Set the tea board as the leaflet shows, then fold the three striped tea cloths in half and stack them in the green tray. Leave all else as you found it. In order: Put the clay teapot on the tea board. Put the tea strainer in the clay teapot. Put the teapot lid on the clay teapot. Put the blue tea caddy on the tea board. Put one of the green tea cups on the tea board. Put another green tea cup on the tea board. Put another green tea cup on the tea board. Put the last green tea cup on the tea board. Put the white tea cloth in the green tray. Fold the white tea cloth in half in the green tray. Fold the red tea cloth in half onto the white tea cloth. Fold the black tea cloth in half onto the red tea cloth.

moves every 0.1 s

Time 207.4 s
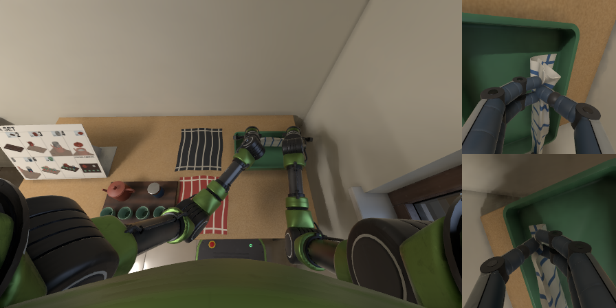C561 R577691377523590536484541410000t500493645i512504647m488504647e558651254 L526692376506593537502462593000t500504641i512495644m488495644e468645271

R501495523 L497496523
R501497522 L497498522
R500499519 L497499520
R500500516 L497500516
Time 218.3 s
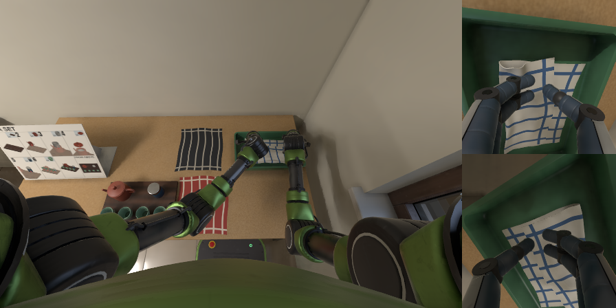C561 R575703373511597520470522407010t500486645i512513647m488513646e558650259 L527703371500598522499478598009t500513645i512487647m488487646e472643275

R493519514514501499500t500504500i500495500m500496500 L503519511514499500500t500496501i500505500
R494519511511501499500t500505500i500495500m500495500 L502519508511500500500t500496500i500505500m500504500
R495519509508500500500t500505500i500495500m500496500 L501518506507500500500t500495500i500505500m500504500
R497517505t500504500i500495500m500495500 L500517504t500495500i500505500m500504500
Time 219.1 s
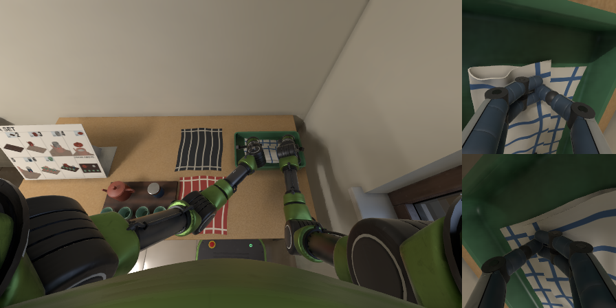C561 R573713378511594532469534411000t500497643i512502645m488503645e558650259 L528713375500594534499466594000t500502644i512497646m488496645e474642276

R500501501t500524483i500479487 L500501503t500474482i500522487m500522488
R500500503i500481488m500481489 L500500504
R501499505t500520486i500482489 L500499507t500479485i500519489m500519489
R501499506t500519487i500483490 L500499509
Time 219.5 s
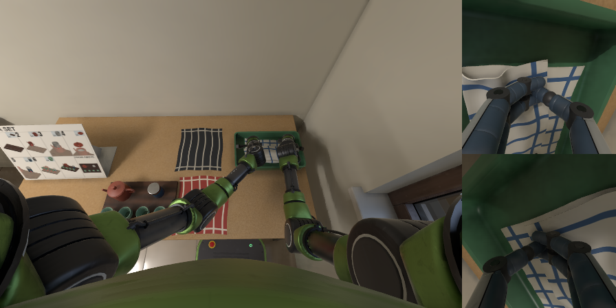C561 R574714379511594532469534411000t500501641i512499644m488500644e558650260 L528713377500594534499466594000t500499641i512500644m488500644e475641277

R501499507 L500499510m500518490
R501499507 L501499510t500479486
R501499507 L501499510
R500499506 L501499509
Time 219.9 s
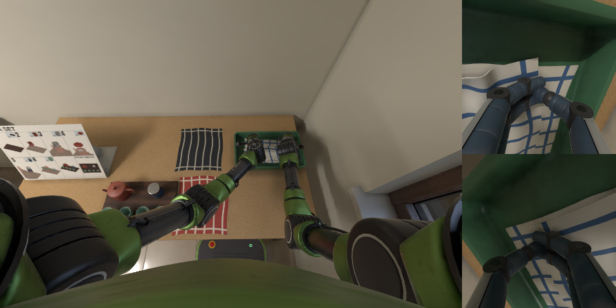C561 R574714382511594532469534411000t500501641i512499644m488500644e558649263 L528714380500594534499466594000t500499641i512500644m488500644e476639280

R500498505 L500499507
R500499503 L500498505
R500499502 L499499503
hold
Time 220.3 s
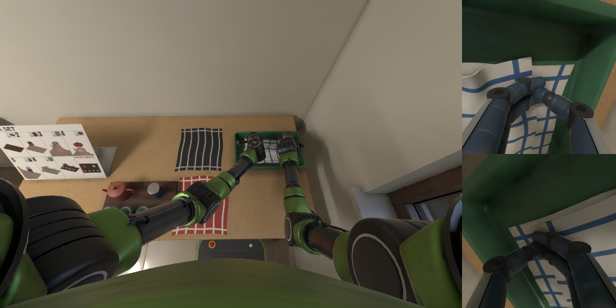C561 R574714383511594532469534411000t500501641i512499644m488500644e558649264 L528714382500594534499466594000t500498641i512500644m488500644e478638282

hold
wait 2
R499498497 L499499497
R498498495 L499499494
R498498491 L498498489
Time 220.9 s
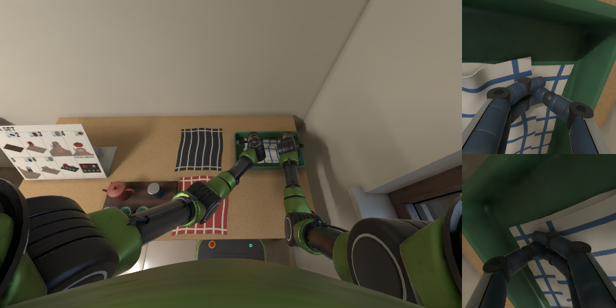C561 R574714383511594532469534411000t500501641i512499644m488500644e558649264 L528714382500594534498466594000t500498641i512500644m488500644e477638282

R497497488 L498497485
R497498486 L497498482
R497499486 L497498481
R498502489 L497502484
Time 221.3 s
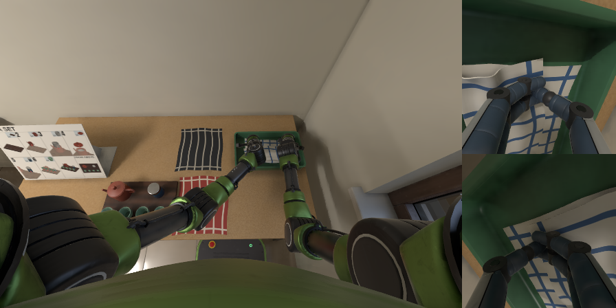C561 R574713379511594532469534411000t500501641i512499644m488500644e558650260 L528713377500594534498466594000t500498641i512500644m488500644e475641278

R498505493 L498504489
R499506497 L499506494
R499505499 L500505498
R500503500 L500504500
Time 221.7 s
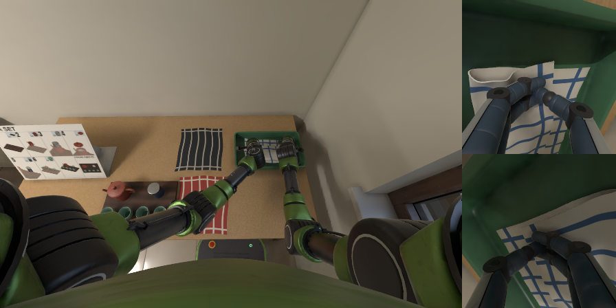C561 R573715378511594532469534411000t500501641i512499644m488500644e558650259 L528715374500594534499466594000t500498641i512500644m488500644e474642276

R500501501 L500501502
R500501502 L499501504
R501501504 L499501506
R501501506 L500501508
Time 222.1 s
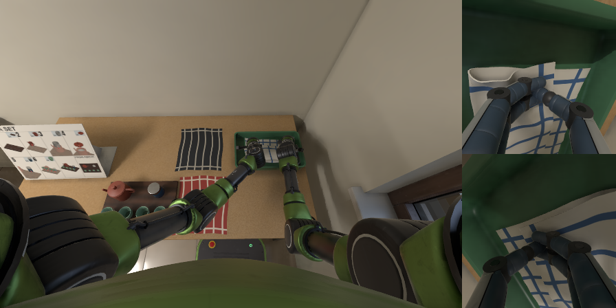C561 R574715379511594532469534411000t500501641i512499644m488500644e558650261 L528715376500594534498466594000t500498641i512501644m488500644e475641278

R501501506 L500501509
R501501505 L500501508
R501501504 L500501507
R500501503 L500501505
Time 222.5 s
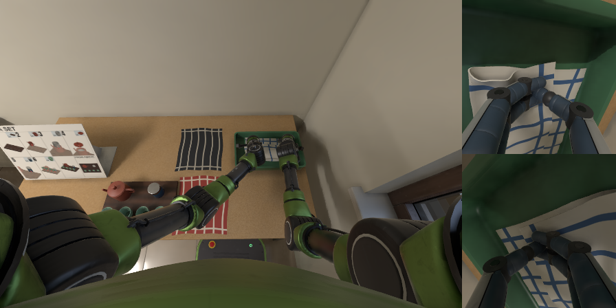C561 R574715380511594532469534411000t500501641i512499644m488500644e558650262 L528715378500594534499466594000t500498641i512501644m488500644e476639280

R500501502 L500501503
R500501501
hold
hold
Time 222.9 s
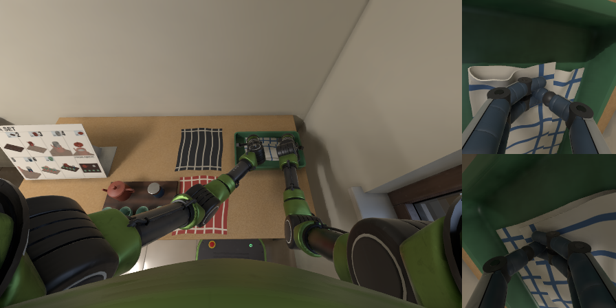C561 R574715381511594532469534411000t500501641i512499644m488500644e558649263 L528715379500594534498466594000t500498641i512501644m488500644e477639281

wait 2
R500501497 L499501497
R499501495499500501500 L499501495498500500500
R499501491497500501500 L499501490497500500500
R499501488496500502500 L498501485495500500500
